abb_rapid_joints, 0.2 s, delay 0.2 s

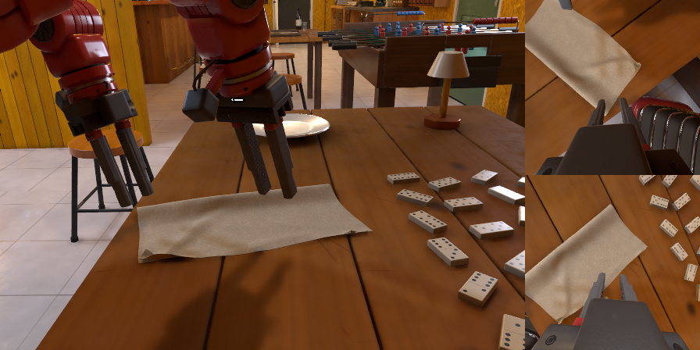R joints 16 4 30 27 64 -31 -14, 506 -381 79, 28 -2 -96, 22 -97 9, 27. L joints -53 5 10 27 27 -34 -14, 402 -206 50, 10 -31 -95, -97 -24 -3, 27. Torso joints 736. Camera 176 -720 289, 62 68 -38, 73 -68 -3
T_ROB_R: MoveAbsJ [16.3,4.0,30.1,27.0,63.6,-31.3,-13.5], vmax, fine, tool0;
T_ROB_R: g_MoveTo 26.6;
T_ROB_L: MoveAbsJ [-53.4,4.9,10.1,26.9,26.6,-34.1,-14.5], vmax, fine, tool0;
T_ROB_L: g_MoveTo 26.8;
Set_torso [735.6];

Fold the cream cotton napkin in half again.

T_ROB_R: MoveAbsJ [32.8,0.9,30.1,32.3,76.7,-33.0,-44.7], vmax, fine, tool0;
T_ROB_L: MoveAbsJ [-52.1,7.3,14.7,23.7,42.3,-35.2,-53.0], vmax, fine, tool0;
